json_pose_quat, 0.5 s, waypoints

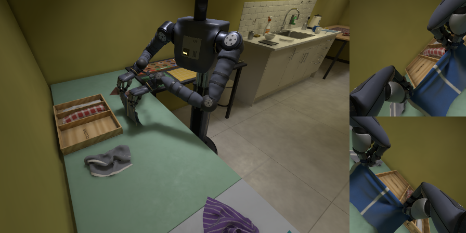R 423 -310 165, 37 -13 -92, 93 -3 37, 0, tips 13 37 126, 17 51 125, 3 50 127, -12 47 121, -28 49 109. L 482 -145 164, 37 -12 -92, -78 51 -37, 0, tips 14 -37 126, 20 -50 125, 4 -48 126, -13 -47 121, -28 -48 109. Base. Camera 996 567 732, -63 -48 -61, -62 78 2
{"right": {"position": [0.423, -0.310, 0.165], "rotation": [0.176, 0.713, 0.672, 0.092], "gripper": 0.000, "thumb": [0.013, 0.037, 0.126], "index": [0.017, 0.051, 0.125], "middle": [0.003, 0.050, 0.127], "ring": [-0.012, 0.047, 0.121], "little": [-0.028, 0.049, 0.109]}, "left": {"position": [0.482, -0.145, 0.164], "rotation": [0.133, -0.474, 0.859, -0.144], "gripper": 0.000, "thumb": [0.014, -0.037, 0.126], "index": [0.020, -0.050, 0.125], "middle": [0.004, -0.048, 0.126], "ring": [-0.013, -0.047, 0.121], "little": [-0.028, -0.048, 0.109]}, "base": [0.000, 0.000, 0.000]}

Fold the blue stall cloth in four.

{"right": {"position": [0.431, -0.313, 0.177], "rotation": [0.184, 0.712, 0.671, 0.095], "thumb": [0.017, 0.065, 0.114], "index": [0.019, 0.036, 0.120], "middle": [0.004, 0.042, 0.122], "little": [-0.027, 0.049, 0.109]}, "left": {"position": [0.490, -0.147, 0.175], "rotation": [0.143, -0.472, 0.857, -0.150], "thumb": [0.018, -0.065, 0.114], "index": [0.019, -0.034, 0.119], "middle": [0.005, -0.041, 0.122]}}
